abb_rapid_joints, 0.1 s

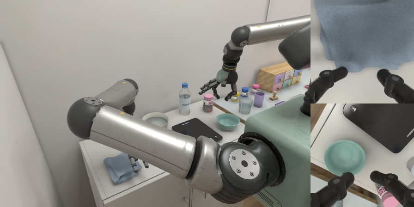R joints 135 33 -119 108 -73 27 121, 529 -175 994, 14 0 -99, 75 66 10, 21, tips 0 -20 145, 23 102 129, 0 19 146, -23 102 129. L joints 118 48 -122 102 -75 16 -41, 534 308 862, 1 -1 -100, 100 -3 1, 39, tips 0 29 145, 23 -103 129, 0 -28 147, -23 -102 129. Torso joints 608. Camera -175 542 1510, 78 -39 -49, -48 -88 -5
T_ROB_R: MoveAbsJ [134.9,32.7,-119.0,108.4,-73.0,26.6,120.9], vmax, fine, tool0;
T_ROB_R: g_MoveTo 20.9;
T_ROB_R: Set_thumb [0.0,-20.0,145.0];
T_ROB_R: Set_index [23.0,102.5,128.9];
T_ROB_R: Set_middle [0.0,18.5,146.1];
T_ROB_R: Set_ring [-23.0,102.4,129.0];
T_ROB_L: MoveAbsJ [118.3,47.8,-122.2,101.6,-75.3,15.8,-41.3], vmax, fine, tool0;
T_ROB_L: g_MoveTo 39.4;
T_ROB_L: Set_thumb [0.0,29.5,144.8];
T_ROB_L: Set_index [23.0,-102.6,129.3];
T_ROB_L: Set_middle [0.0,-27.6,146.6];
T_ROB_L: Set_ring [-23.0,-102.4,129.1];
Set_torso [607.8];

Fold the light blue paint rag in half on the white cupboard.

T_ROB_R: g_MoveTo 20.6;
T_ROB_R: Set_thumb [0.0,-19.6,144.9];
T_ROB_R: Set_index [23.0,102.5,128.8];
T_ROB_R: Set_middle [0.0,17.9,146.0];
T_ROB_R: Set_ring [-23.0,102.5,128.8];
T_ROB_L: MoveAbsJ [116.2,47.7,-122.1,102.3,-73.7,14.1,-40.1], vmax, fine, tool0;
T_ROB_L: g_MoveTo 39.9;
T_ROB_L: Set_thumb [0.0,29.8,144.9];
T_ROB_L: Set_index [23.0,-103.0,129.1];
T_ROB_L: Set_middle [0.0,-27.7,146.5];
T_ROB_L: Set_ring [-23.0,-102.0,129.4];
